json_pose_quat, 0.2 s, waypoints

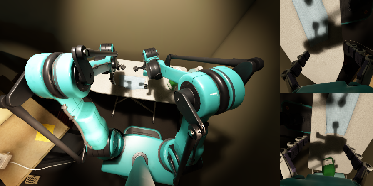R 480 29 1006, 1 1 -100, 100 -1 1, 116. L 481 259 1005, 1 0 -100, -100 0 -1, 116. Camera 36 11 1699, 44 7 -90, 16 -99 0
{"right": {"position": [0.480, 0.029, 1.006], "rotation": [0.001, 0.711, 0.703, 0.005], "gripper": 0.116}, "left": {"position": [0.481, 0.259, 1.005], "rotation": [0.004, -0.707, 0.707, -0.003], "gripper": 0.116}}

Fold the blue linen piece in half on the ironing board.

{"right": {"position": [0.481, 0.029, 1.009], "rotation": [-0.002, 0.711, 0.703, 0.003]}, "left": {"position": [0.482, 0.261, 1.008], "rotation": [0.004, -0.707, 0.707, -0.001]}}
